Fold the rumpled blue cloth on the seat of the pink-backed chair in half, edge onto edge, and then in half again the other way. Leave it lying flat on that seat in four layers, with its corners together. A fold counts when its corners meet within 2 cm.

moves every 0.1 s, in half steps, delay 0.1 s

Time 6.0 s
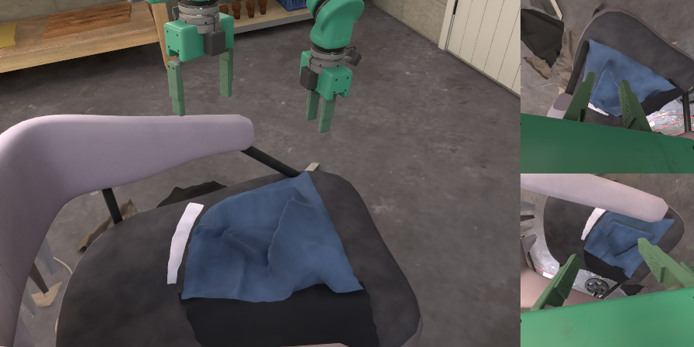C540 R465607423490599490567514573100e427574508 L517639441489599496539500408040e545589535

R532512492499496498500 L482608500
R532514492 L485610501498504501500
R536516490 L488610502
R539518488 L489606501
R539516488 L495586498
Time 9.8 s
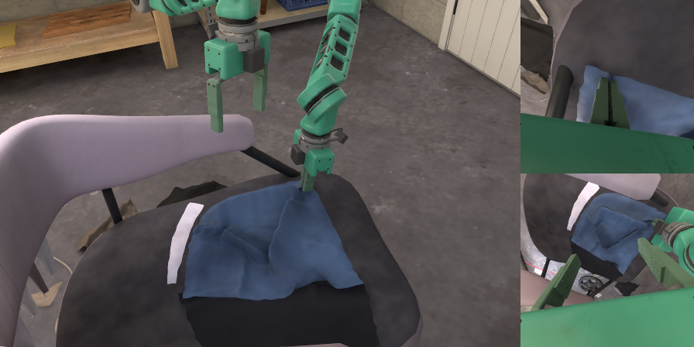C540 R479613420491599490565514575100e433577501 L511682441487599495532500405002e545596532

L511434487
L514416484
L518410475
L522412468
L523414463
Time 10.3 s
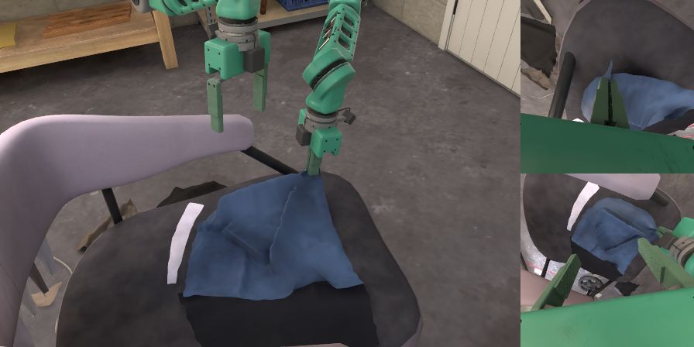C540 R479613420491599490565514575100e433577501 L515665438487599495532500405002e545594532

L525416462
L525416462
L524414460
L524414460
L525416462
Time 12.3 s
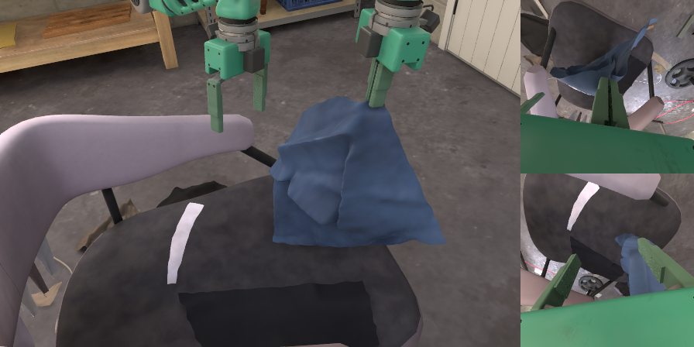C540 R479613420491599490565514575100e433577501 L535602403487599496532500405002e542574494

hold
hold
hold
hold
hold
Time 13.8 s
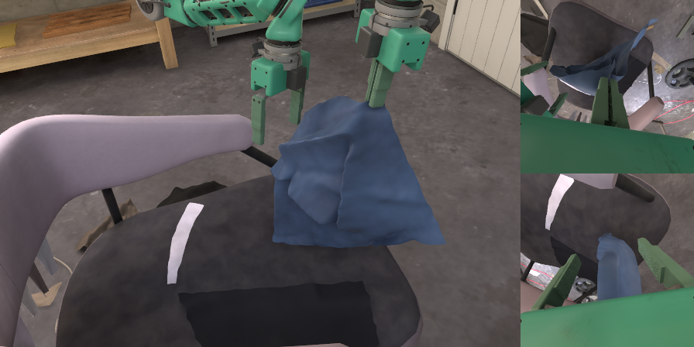C540 R497628426490599489565515575100e438582499 L535603403487599496532500405002e542574494

R506552494
R503528496
hold
hold
hold
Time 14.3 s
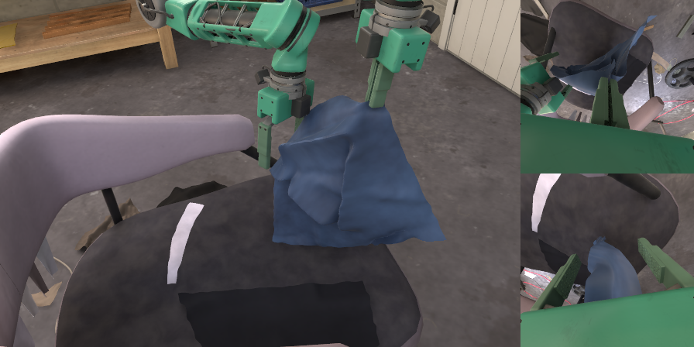C540 R498640425490599489565515575100e438585499 L535603403487599496532500405002e542574494

hold
R500500500500502500500
hold
hold
hold
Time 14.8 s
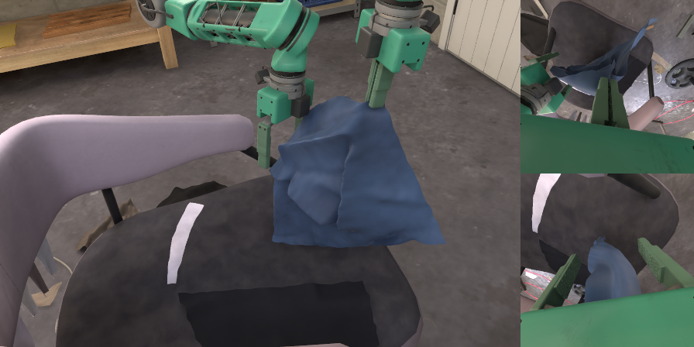C540 R498640425490599489566515574100e438585499 L535603403487599496532500405002e542574494

hold
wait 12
R500500500500500500460
R500500500500500500460
R500500500500500500460
hold
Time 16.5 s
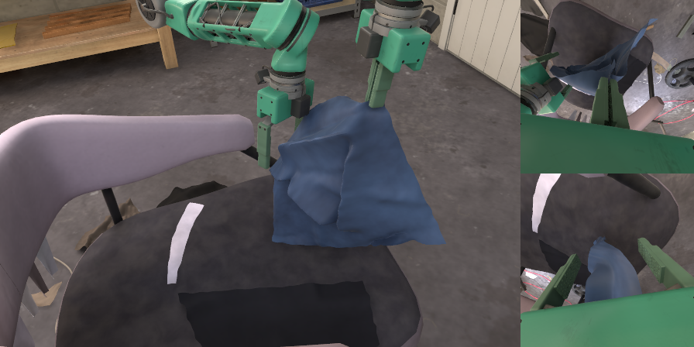C540 R498640425490599489566515574100e438585499 L535603403487599496532500405002e542574494

R500500500500500500460
R500500500500500500460
R500500500500500500460
R500500500500500500460
R500500500500500500460
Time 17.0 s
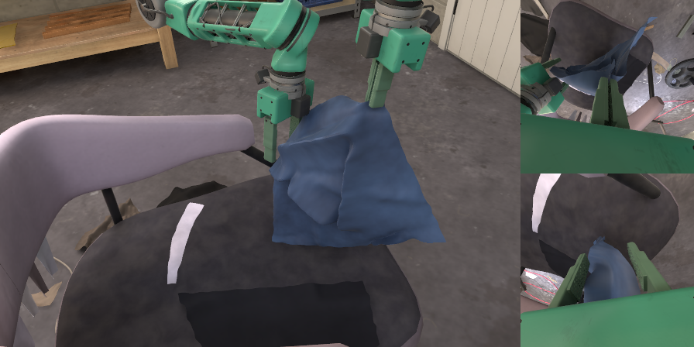C540 R498640425490599489566515574056e438585499 L535603403487599496532500405002e542574494

R500500500500500500460
R500500500500500500460
R500500500500500500490
R500500500500500500490
R500500500500500500490
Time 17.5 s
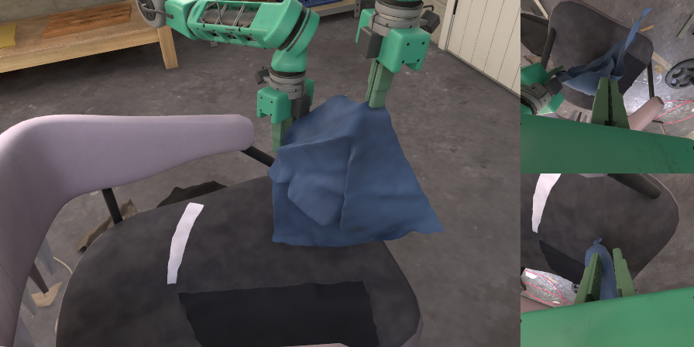C540 R498640425490599489566515574011e438585499 L535603403487599496532500405002e542574494

R500500500500500500494
hold
hold
hold
hold
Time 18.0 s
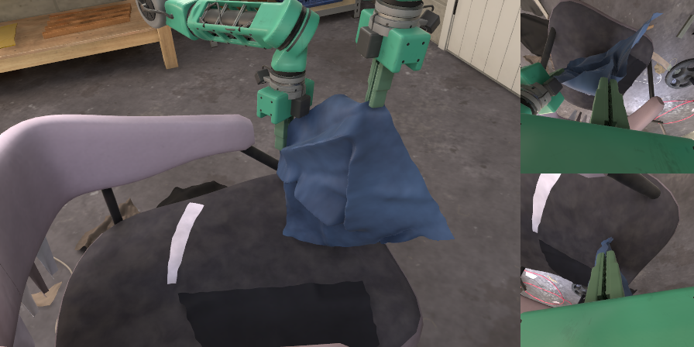C540 R498640425490599489566515574002e438585499 L535603403487599496532500405002e542574494

hold
hold
hold
hold
hold
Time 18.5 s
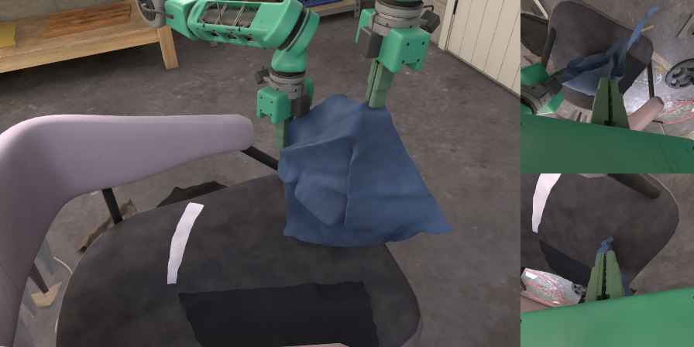C540 R498640425490599489566515574002e438585499 L535603403487599496532500405002e542574494

hold
hold
hold
hold
hold
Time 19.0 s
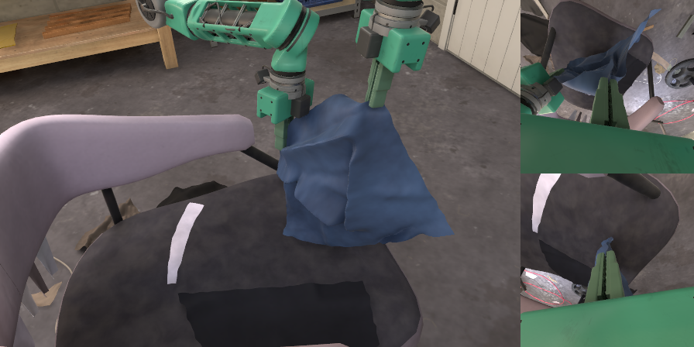C540 R498640425490599489566515574002e438585499 L535603403487599496532500405002e542574494

hold
hold
hold
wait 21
R496498493502492499500 L497500504502498499500
R493494486502484499500 L493500508
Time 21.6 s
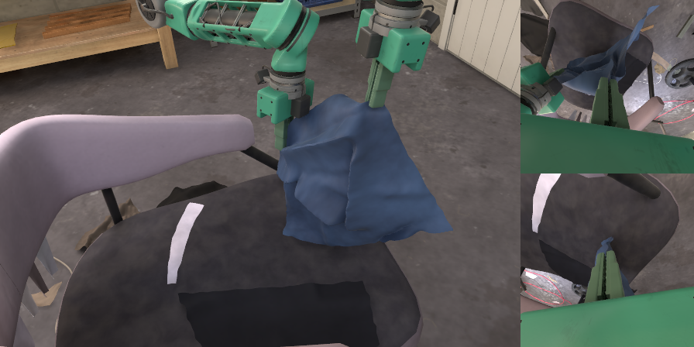C540 R498640425490599489565515575002e438585499 L535603403487599496532500405002e542574494

R488488477502474499500 L489500513501498497500
R485486472504468500500 L489500517501498497500
R483486468504466500500 L489500517501498497500
R484484465504466500500 L489500517503498496500
R483486468504466500500 L487500518503498496500
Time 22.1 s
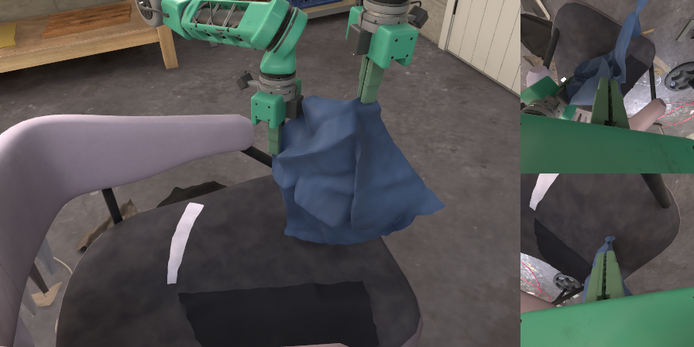C540 R494637418493599490543511590002e438583497 L532603407490599496534500406002e541574497

R483486468504464498500 L487500518503496496500
R484486470504464498500 L487502518503498496500
R484484470504466500500 L487500518503498496500
R483484468504466500500 L489500517501498497500
R485486467504466500500 L488500515501498497500
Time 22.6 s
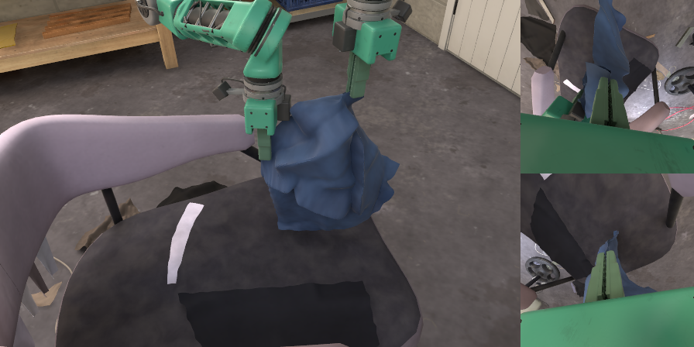C540 R489632409497600494508506599002e439580491 L528603412494600498537500407002e540574501

R483486468504466500500 L487502518503498496500
R483486468504466498500 L487502518503496496500
R484486470504464498500 L487500518503496496500
R483484468504464500500 L487500518
R483484468504466500500 L489500517501498497500
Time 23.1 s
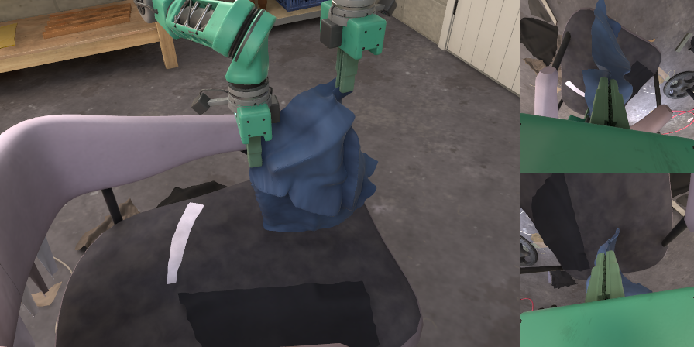C540 R485629401499600497479503598002e440577486 L525603417497600499539501408002e540573504

R483486468502466499500 L488502515503498496500
R486498469502468499500 L490512512503498496500
R490510469503474501500 L493528504501498497500
R499530469503484501500e509484470 L500548491
R506544469 L508564477
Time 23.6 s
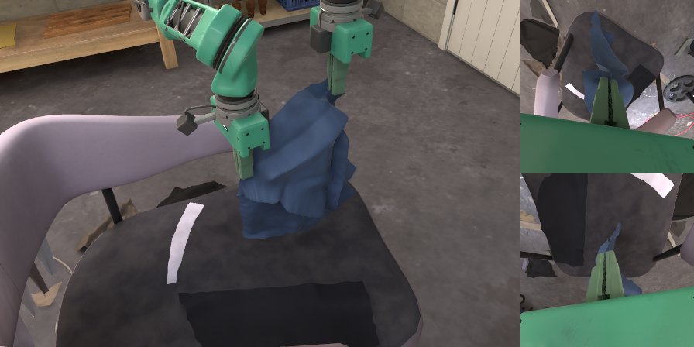C540 R482630392500600500452499588002e442572477 L523609419500600500541500409002e539576507

R512552471 L515570469
R516550471 L519568467
R521548471 L525568466
R523546470 L527566465
R523546470 L527564465
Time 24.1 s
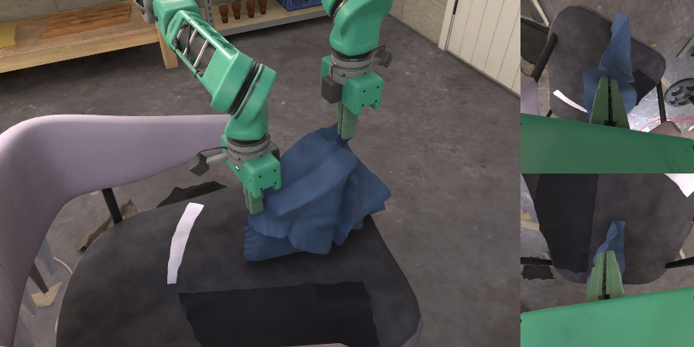C540 R486642385499600501452499588002e445571470 L528626411500600501541501409002e539582503

R521544471e510498481 L527562465e504490482
R516534475e516490471 L521550471
R514526484e512484476 L517536480
R507514492 L508520489
hold
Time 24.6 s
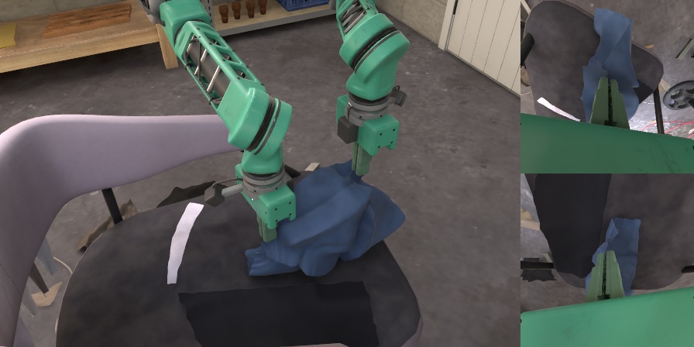C540 R491652378499600501452499588002e450568461 L533639404500600500541500409002e540583498

hold
hold
hold
R505508504499496498500 L506512506500496500500
R509516513500492500500 L510526515500492500500
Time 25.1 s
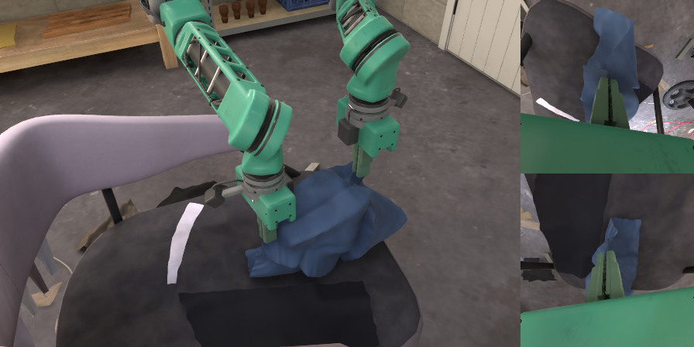C540 R491652378500600500451500587002e450569462 L534640404500600500541500409002e540584498

R513528525500490500500 L517544527500488500500
R518534529500488500500 L522554533500486500500
R517538532500486500500 L525560534500486500500
R518536529499484498500 L524560533499484498500
R518536529499486498500 L523558531499484498500
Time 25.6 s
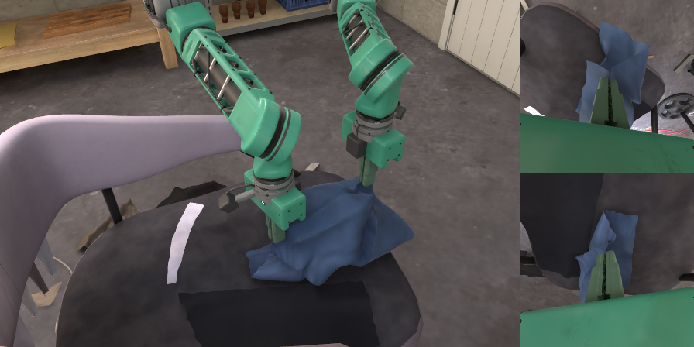C540 R494660385500600500442500582002e450572465 L539653411500600500551500414002e541587505

R516538530500486500500 L521560532500486500500
R517540527500486500500 L520562530500486500500
R516544526502486499500 L519564526500486500500
R514546522500488500500 L516566521500486500500
R511548517500490500500 L511566517500488500500
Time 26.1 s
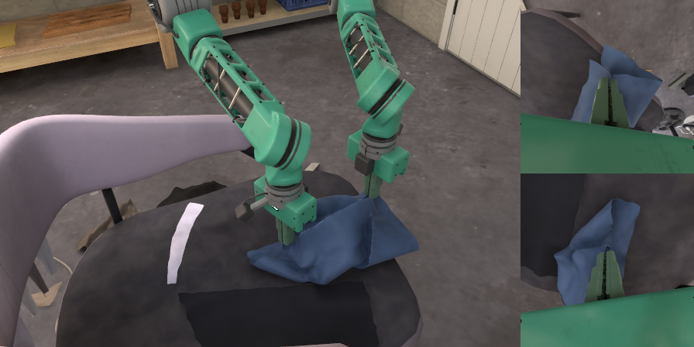C540 R499671392500600500432500573002e452575468 L544669419500600500563500422002e542590512

R509542513500492500500 L508554511500492500500
R507532510499494498500 L506540508499494498500
R505516504 L504520503
hold
hold
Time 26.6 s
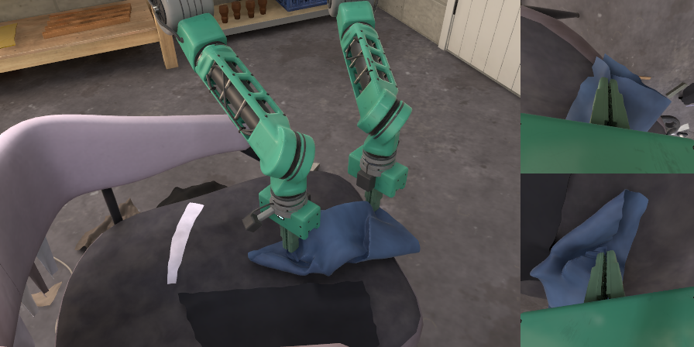C540 R500679395501600500428501569003e453576468 L546680421501600500567500426002e542592512

L500500500
R502500499 L500498500
R500488496 L498484496
R499472489497500499500 L497468490
R497454481494502497500 L495450482501500502500
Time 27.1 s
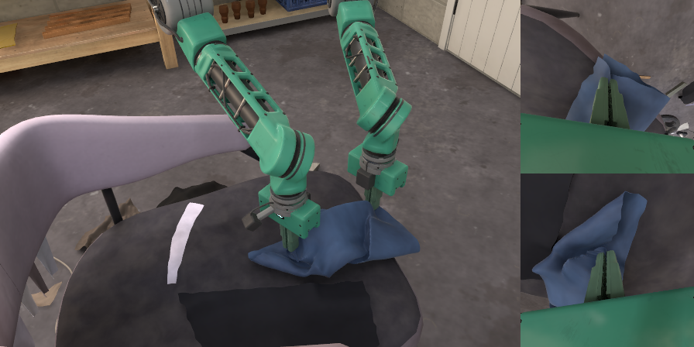C540 R500677394501600499428501569003e453576468 L545678420501600500567500426002e542592512

R495444478493504495500 L492436477
R494442467490504494500 L491432466497502499500
R494446455486504494500 L491436457496504497500
R494452446483506493500 L491440448495504496500
R496460441480508492500 L491446444494506494500
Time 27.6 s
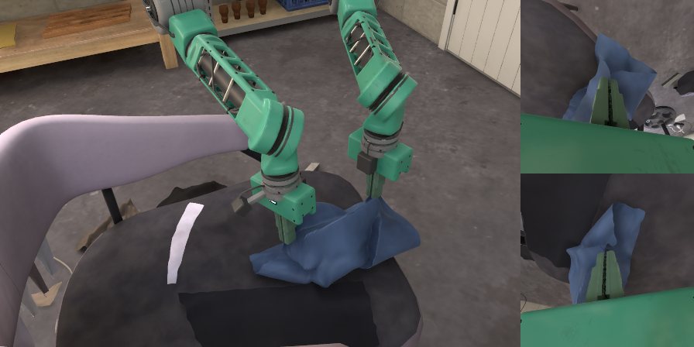C540 R499663386506599489431512571002e449578472 L543662412501600498565498424002e542589508

R498474433477508492500 L492454438491506491500
R502492427477508490500 L496464437488506490500
R507512424475506491500 L498478436486506491500
R510530429477506492500 L500488441486504491500
R509532445480506492500 L501496454489504492500
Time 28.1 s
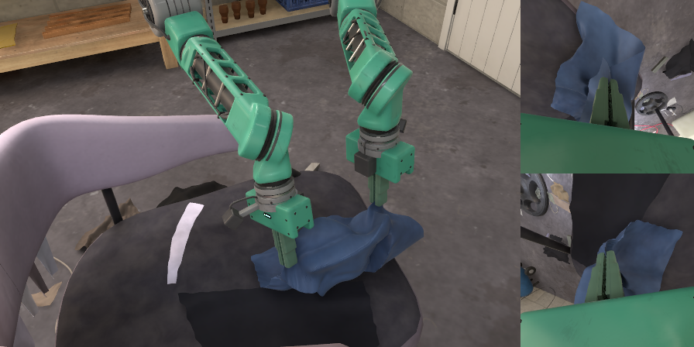C540 R500660367512594468437532571002e448578469 L542652395509599489561486422002e541586498

R507522462486504494500 L499498469492504493500
R504514482 L499500485
hold
L502500499
hold
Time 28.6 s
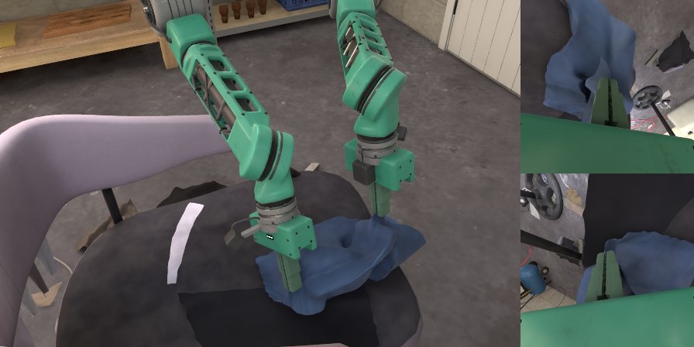C540 R501664360514591461440540570002e450576464 L542652390512598484558480421002e540586494

hold
hold
R500498509 L501506511
R500496518501500502500 L502512526501498502500
R502496530504500503500 L506522545505498504500
R506496537505500502500 L507528553507498505500
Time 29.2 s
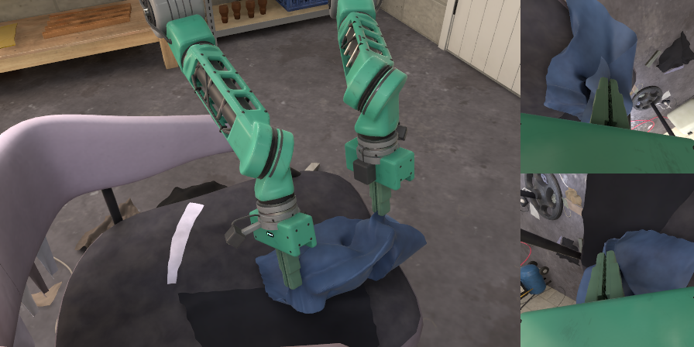C540 R501664361514591461440539570002e450577466 L542653392512598484559480422002e540587496

R508500541507498501500e496506522 L507532553507496505500e503506519
R505506540508498502500 L506534549507496505500e503510532
R504514538509498504500 L505542547507498505500e504512529
R505520540512498505500 L506546546508498507500e504512525
R508526541514498504500 L506546542508498507500e503508519
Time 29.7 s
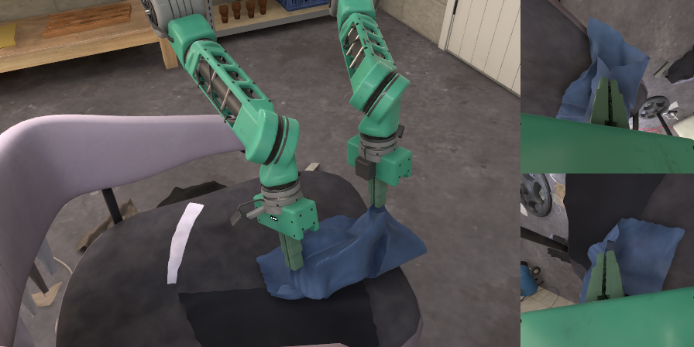C540 R502665372512594467438533572002e449580471 L544662406507599491562489422002e542589505

R509532538514496504500 L504550538507498505500e501508515
R506540537514496504500 L503552535507498505500e501508511
R504542534514498504500 L502552530506498506500e501504506
R504538529514500504500 L502542521505498504500
R506528520508500502500 L501530515504498503500
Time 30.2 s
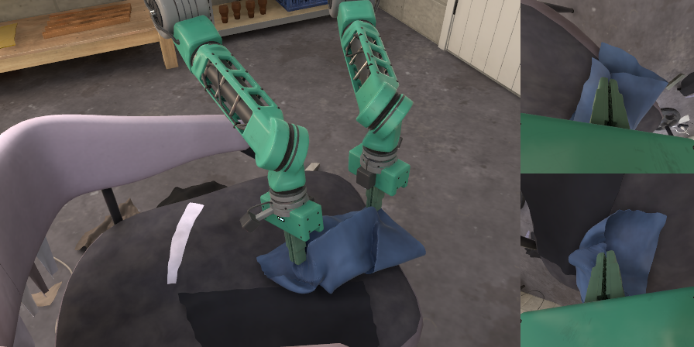C540 R504674382509597479436522573003e451579470 L545675416501600498564498423002e542591509

R501516511505498502500 L501516506
R498508505
hold
hold
hold
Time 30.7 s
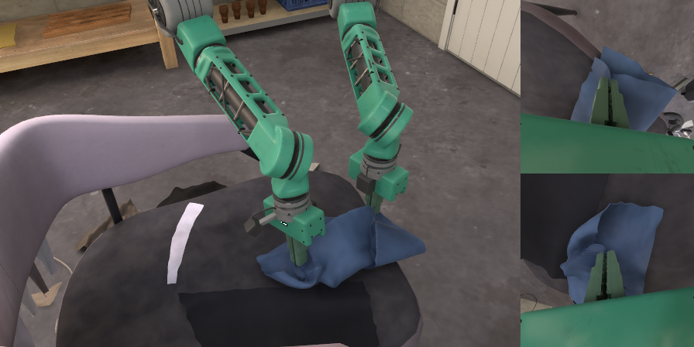C540 R504678385507598483435518574003e453578468 L545679418500600500564500423002e542591509

hold
R494500506 L495500503
R489500508 L488502504
R481502512 L483502507
R475502513 L480504509
R477500512 L481502508
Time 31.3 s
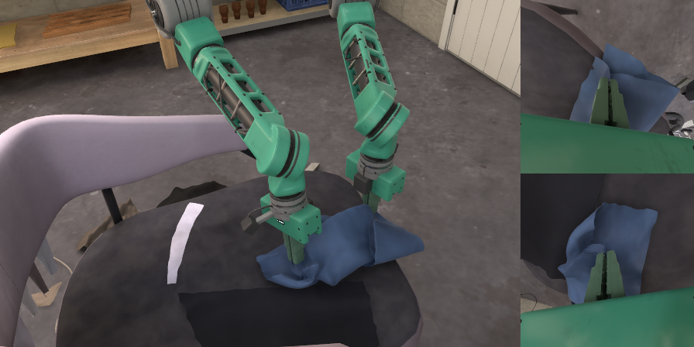C540 R502678386508598483435518574003e451580471 L543680418500600500564500423002e542592510

R484500508 L485502506501500502500
R493500504
R497500499500502500500
L500500500
hold
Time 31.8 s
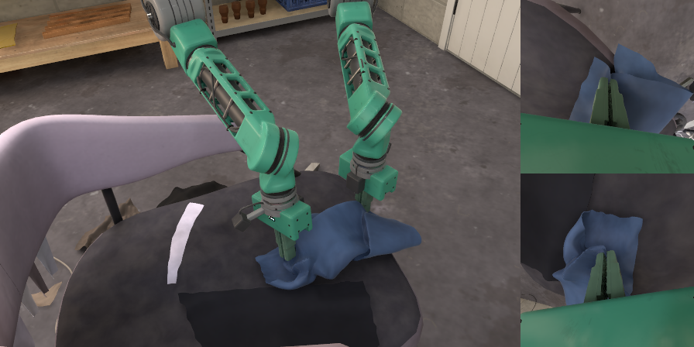C540 R499677388508598483435518574003e448582474 L540680419500600500564500423002e542592510

hold
hold
R501502502
hold
hold
hold
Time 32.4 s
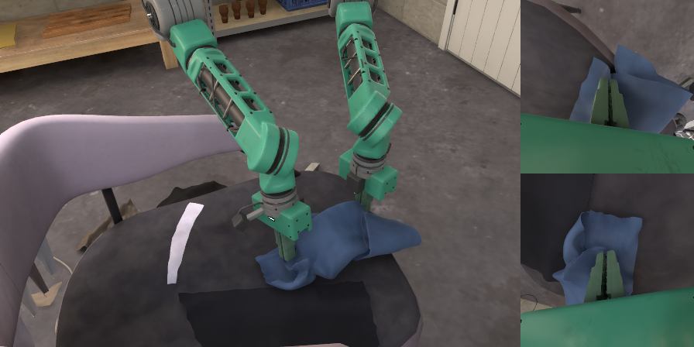C540 R499678388508598483435518574003e448582474 L540680419500600500564500423002e542592511

hold
R500500500500500500523 L500498500500500500540
R498498501 L500498500500500500540
R498496501e502494499 L500494500500500500540
R498494501 L500490500500500500540
R499486503 L500482500500500500540
R497478506 L501474502500500500540
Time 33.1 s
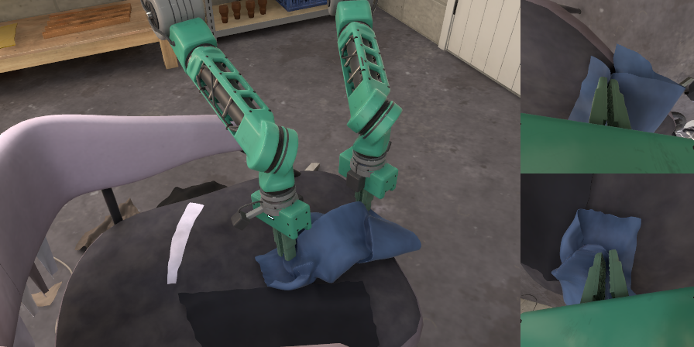C540 R499677388508598483435518574013e448582474 L540678419500600500564500423007e542591511

R495468512503504501500 L506462503505496504540
R491458514507510501500 L514452506511494508540
R492440515512516501500 L525434505516490514540
R493428517513520500500 L533424507519486519540
R499444514511516499500 L536442508518480522533
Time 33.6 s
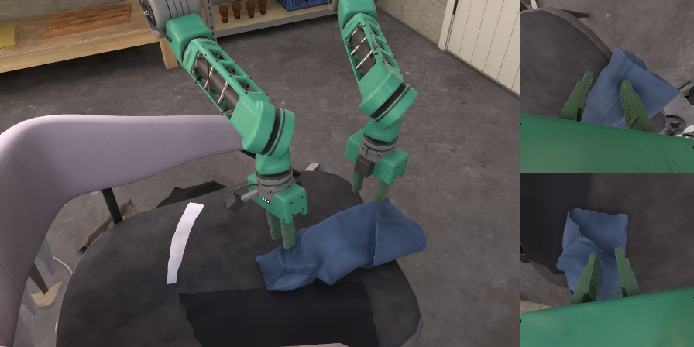C540 R497667391506599487440514579026e445582478 L543667421494600507567509426051e542588510

R507470512506510499500 L533474507515476524500
R514486509503506501500 L531498506513474525500
R519488506502506499500 L530504502510474524500
R518492504502506499500 L531506499510474524500
R518492504502506499500 L532506501510476524500
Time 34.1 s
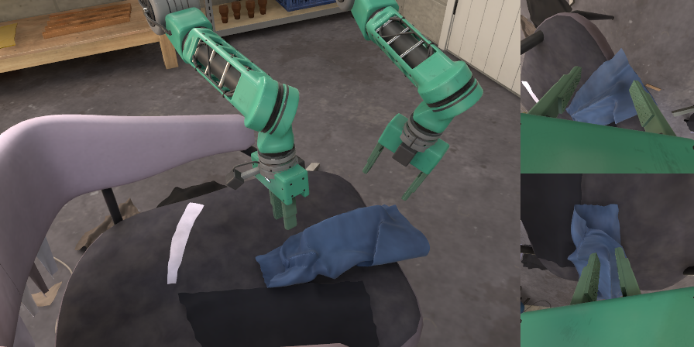C540 R499658394506599491449511585026e445581479 L552660422470594515576533445084e547585503

R516494505502506499500 L530506502510474524500
R517494507 L530506502510474524500
R517494507500504500500 L530506502510474524500
R518492504500506500500 L531504499510476524500
R518492504502506499500 L531504499510476524500e536496474
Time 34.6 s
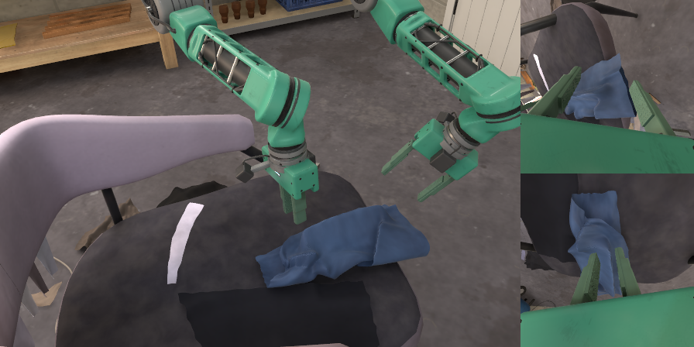C540 R504656395506599492453510588026e447580479 L560662422446583514577556468084e555582495

R518492504502506499500e506490499 L532504497509474522500e520504487
R516492505499506498500 L531504499509474522500e540494477
R516492505499506498500 L530504498510474524500
R518496504502504499500 L523508497508474523500
R522494502502502499500 L512512493506472520500
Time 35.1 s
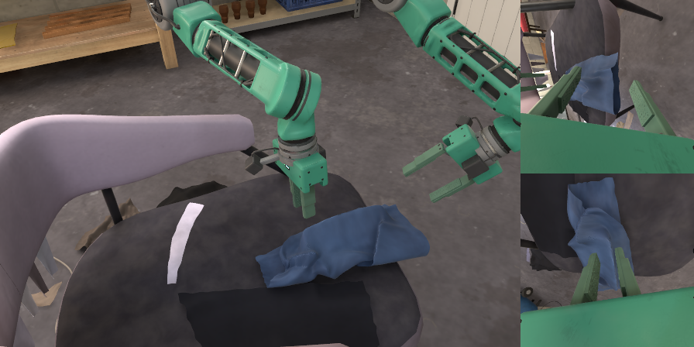C540 R509654397507599492459511590026e450578478 L569663422425565504565576494084e567580487

R521498505500502500500 L494520492502472517500
R521504509 L475528491499468516500
R522506507 L467530493498468517500
R522504504 L468530492497468515500
R520502503 L478524489498474513500
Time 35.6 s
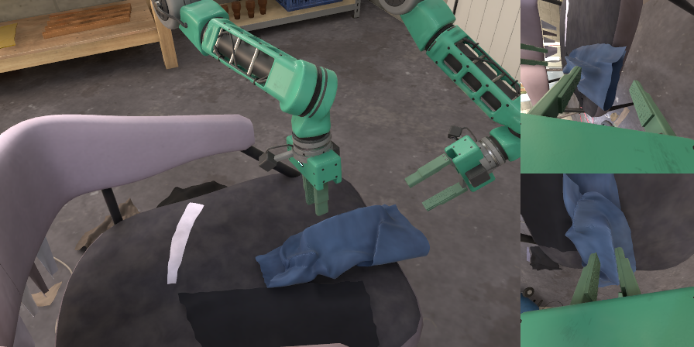C540 R515654398507599492460510591026e453577477 L565669420416552482551586511084e567584491

R514502501 L485516492498480508500
R507502501 L493508495
L497502499499496503500
hold
L502500499500500500500
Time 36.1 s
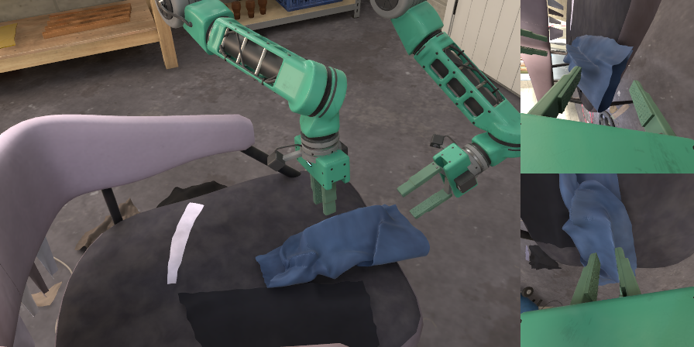C540 R517654399507599492460510591026e454576476 L562672418416547471544588515084e566586494

L500500500
hold
R498508501503500501500
R498524501505502502500
R500544500508504502500
